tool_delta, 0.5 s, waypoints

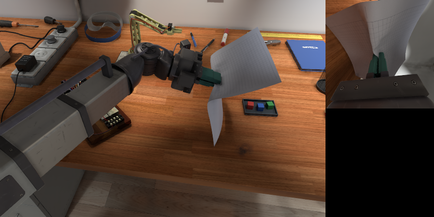R 125 390 505, 96 25 -16, 26 -97 3, 2. Camera 1290, -1 70 72, 100 2 0

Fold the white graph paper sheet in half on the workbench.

R501487482506501502503
